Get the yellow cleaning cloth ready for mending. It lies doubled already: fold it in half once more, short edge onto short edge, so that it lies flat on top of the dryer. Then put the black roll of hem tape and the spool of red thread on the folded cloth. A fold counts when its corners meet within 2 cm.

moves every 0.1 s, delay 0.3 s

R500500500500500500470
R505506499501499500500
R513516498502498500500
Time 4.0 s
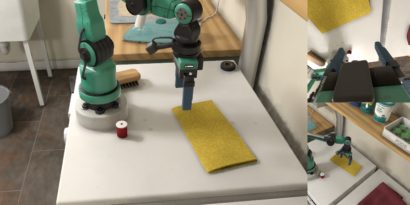C535 R519598403500600500511500401076

R521526496503496501500
R527533495504495501500
R529536495505495501500
R529537495506495501500
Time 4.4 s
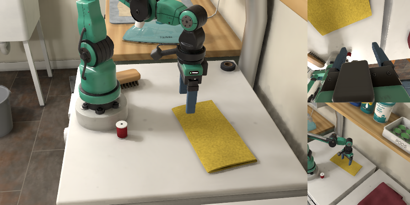C535 R524604402499600503513503401046

R529536494505495501500
R528535494505495501500
R526532495504495500500
R523527496504496500500
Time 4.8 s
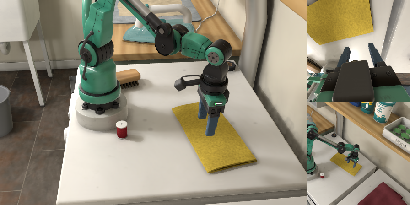C535 R536619400497599510521510403046

R519522497503497500500
R515518497502497500500
R510512498501498500500
R504505499
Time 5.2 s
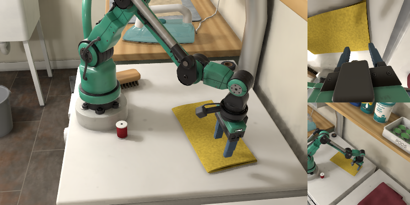C535 R545631398496599516526516405046

hold
R500500500500500500500
hold
hold
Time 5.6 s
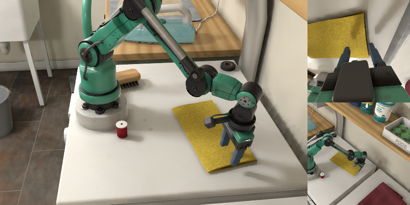C535 R548635397495599517528517406046

R500501499
R501505499
R501510499
R502511499
R501509499
R501507500
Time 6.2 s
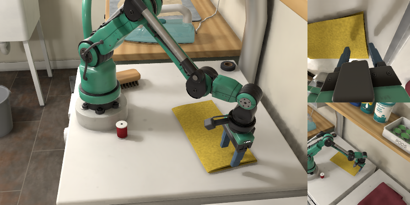C535 R548637397495599517528517406046

R500505500
R500503500
hold
hold
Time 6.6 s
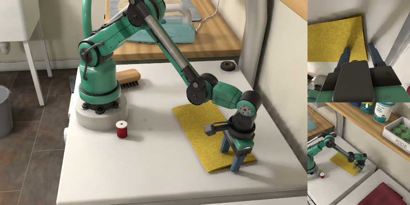C535 R548640397495599517528517406046

hold
hold
hold
hold
R500501500
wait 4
R500502501500500500493
R499502502
R499502503
R499503504
R499502504500500500493
R499503504
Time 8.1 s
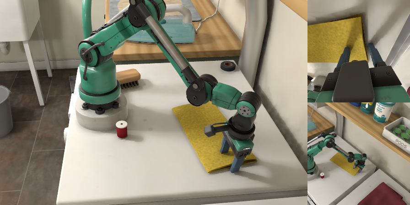C535 R548640397495599516528517405046

R499503503501500500493
R499503503
R499502504500500500493
R499502504
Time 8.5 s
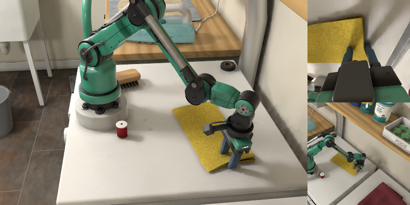C535 R548640398495599516528517405033

R499503504500500500493
R499502504
R499502504
R499502504500500500493
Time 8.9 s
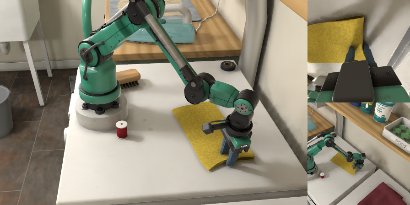C535 R548640399495599517528517405021

R500501503
hold
R500502501500500500493
hold
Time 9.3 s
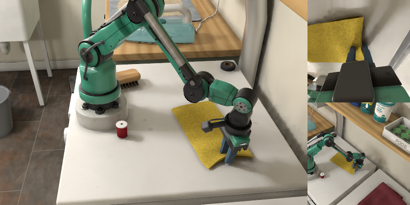C535 R547640400495598517528517405018

hold
hold
R500493501497499499494
R499482503493499498500
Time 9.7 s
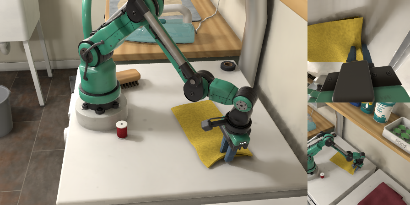C535 R547639401495598517528518405015

R498475508491500497496
R497473512490500497497
R495475516490500497497
R494479518491500497500
R495483517492500497500
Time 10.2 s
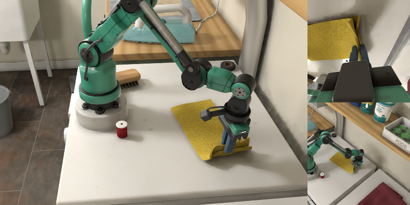C535 R547633402497600509528510405007

R496487513494500498500
R498493507
hold
hold
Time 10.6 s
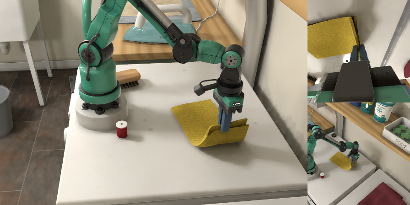C535 R545623410502600495529495404005

hold
R500500500
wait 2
R497496509496500499500
R493492520492500498500
R490489530489500497500
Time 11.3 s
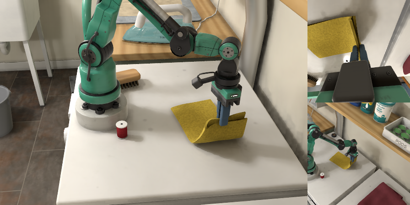C535 R544622411502600494528493404005

R488490536488500496500
R488494538486500495500
R488500537485500495500
R489505535485500495500
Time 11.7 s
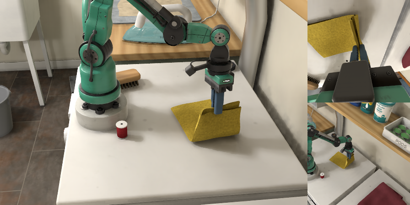C535 R541619420505598482528481406005

R489509534484500495500
R491511530486500496500
R492513526487500497500
R492514524489500497500
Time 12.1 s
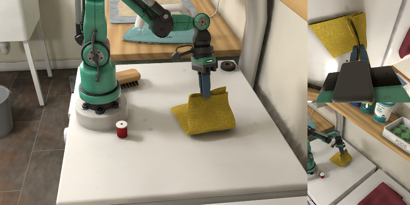C535 R537619435512591461526459412005

R493516524490500497500
R494517522492500498500
R494517520492500498500
R494514516493500498500
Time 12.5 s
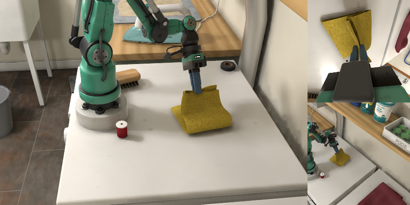C535 R533624446517582446524443421005

R496510512495500498500
R498506507
R499503503499500500500
hold
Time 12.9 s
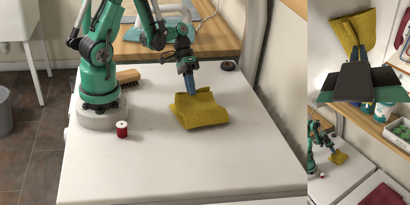C535 R531631454520575436521434428005

hold
hold
R500500500500500500523
hold
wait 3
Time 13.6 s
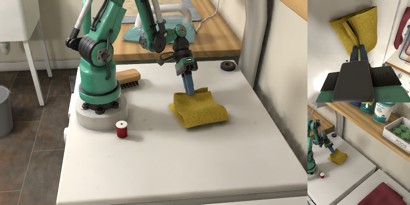C535 R531632455520574436521433429005

hold
R499497503502500501500
R498494508505500502500
R496491513509500503500
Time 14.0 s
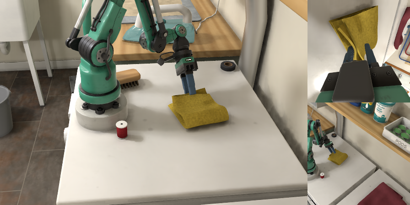C535 R531632455520574436521433429028

R495489516511500503500
R495489517512500503500
R496492514511500503500
R497494511509500503500
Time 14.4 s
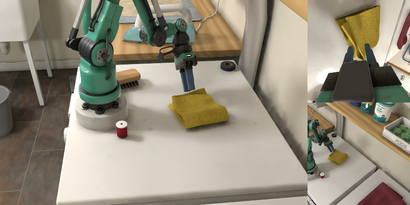C535 R529628460517582445524442422028

R497495509507500503500
R498497506505500502500
hold
hold
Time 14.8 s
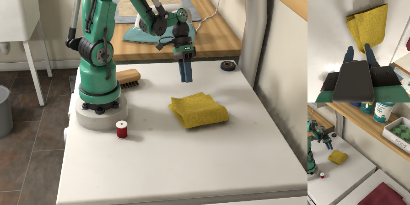C535 R528626465513589456526454415028

R500500500
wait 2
R502504495504498501516
R504508490509496503500
R505511486513495505500
R505512486513495505500
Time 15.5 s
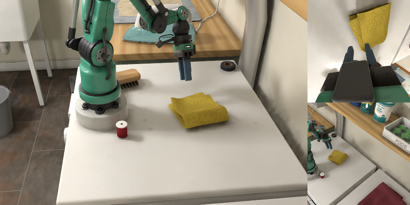C535 R528625466513590458526456414028

R504510488512495504500
R503509491510496503500
R502510494507497502500
R502512495503498501500
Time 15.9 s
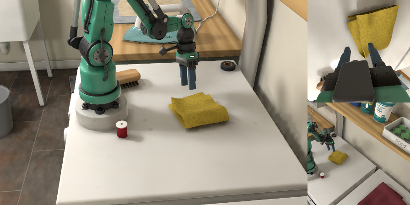C535 R529630460509596475535474410044

R501514497501499501500
R500513499
R500509500
hold
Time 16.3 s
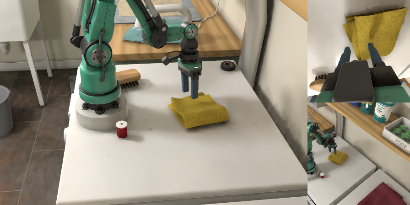C535 R530635457507598484539482410044

hold
hold
hold
R501501499499500499493
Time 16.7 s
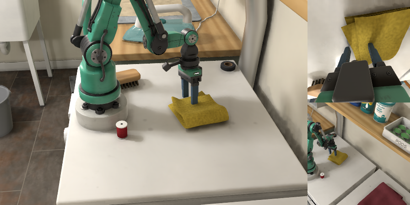C535 R530637457507598484539483409044

R501501498498500499500
R501502498498500499500
R501502498499500500504
R501501498500500500493
R501500497
R501501497
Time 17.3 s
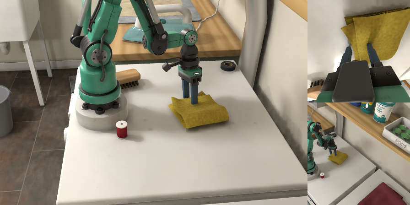C535 R531638457508598482539480410037

R501501497500500500504
R501500498500500500493
R502500497
R502500497
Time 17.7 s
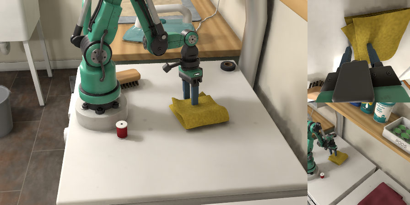C535 R531638456508598482539480410031

R501500497500500500504
R501500498500500500504
R501499498500500500504
R501499498
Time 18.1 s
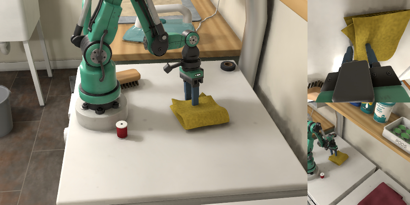C535 R532638455508598482539480410025

R500500499500500500504
R500500500
R500500500500500500504
hold
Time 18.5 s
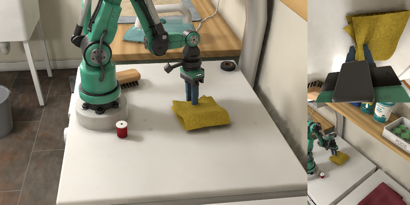C535 R532637454508598482539480410016

R500501500500500500504
hold
R501501500500500500504
R500500500
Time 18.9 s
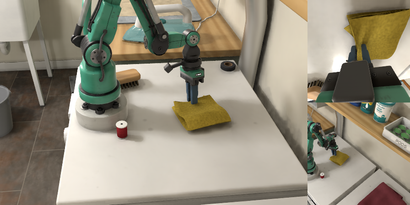C535 R532637454508598482539480410010

R500500500500500500504
R500501500
hold
R500502500500500500513
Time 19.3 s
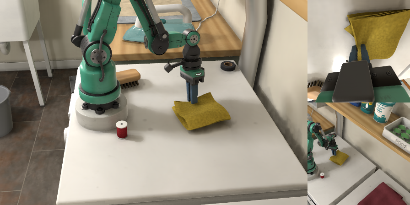C535 R532637454508598481539480410009

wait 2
R500501500
R500500500
R499493502
R499486504
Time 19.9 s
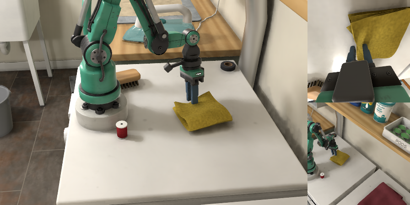C535 R532637454508598481539479410022

R498483506497500499500
R497483507494500497500
R496485509491500496500
R495486510489500495500
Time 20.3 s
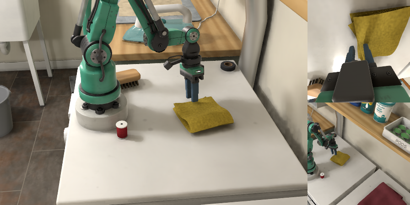C535 R532633455508598481539479410022

R496489509490500495500
R497492507492500496500
R498496504
hold
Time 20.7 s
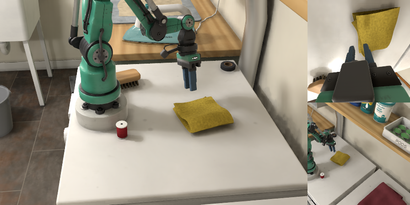C535 R530627459514594468537465414022

R500499500
hold
hold
hold
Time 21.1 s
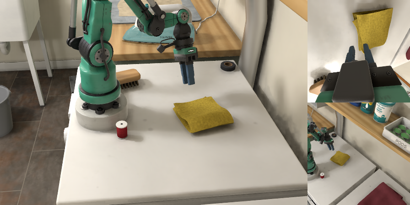C535 R529625460516591463536460416022

R506499509503502500540
R513498519506504499540
R521497530509505498540
R525497537511505497540
R529498542512505497540
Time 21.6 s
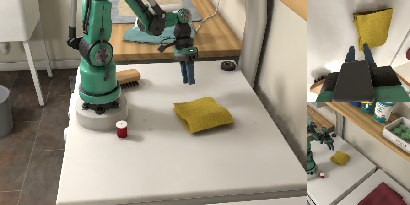C535 R530625461516592464535461415022

R530499543511505497522
R531500544510505497500
R530500542509504497500
R531500543509504497500
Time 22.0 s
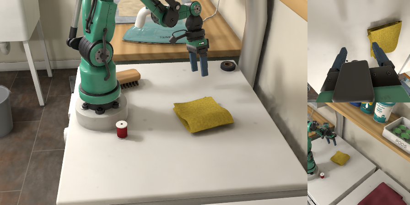C535 R542624478517596478526474407076

R530501542509504497500
R529504541509504497500
R526507536509504497500
R522510530508504497500
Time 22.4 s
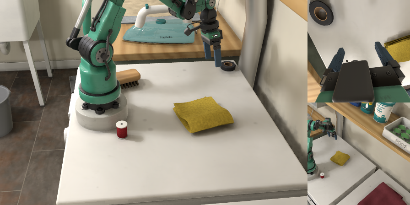C535 R554624496520597489519485403076

R518512524506503497500
R513511518505502497500
R509509513504502498500
R505505507
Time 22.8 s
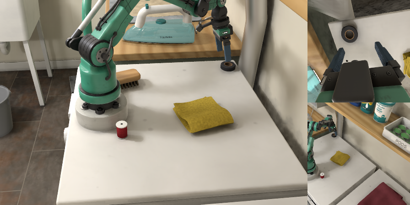C535 R565627510523597499513496401076

R502502503
hold
hold
hold
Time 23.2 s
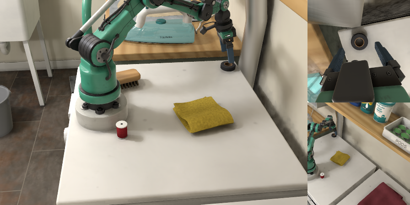C535 R568630514525597502511500401076

R501511499
R503521499
R504523499
R503519500
R501511500
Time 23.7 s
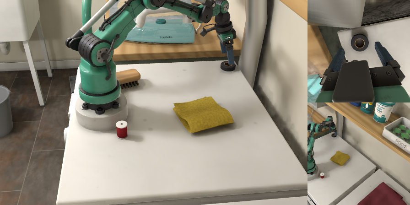C535 R568633514525597503511500401076

hold
R500501499
hold
R500500500500500500460
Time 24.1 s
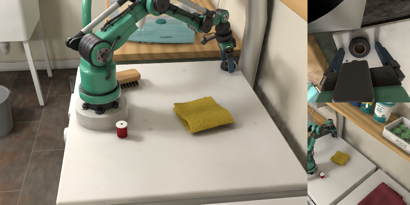C535 R569640514525597503511500401076

R500500500500500500460
R500500500500500500460
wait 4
R500500500500500500460
R500500500500500500460
R500500500500500500490
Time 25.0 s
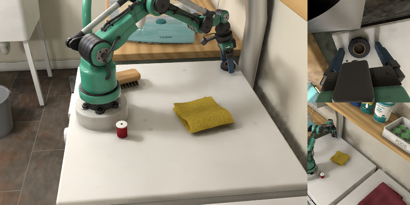C535 R569640514525597503511500401074

R500498500500500500490
R500488499500500500490
R499476497
R495465491
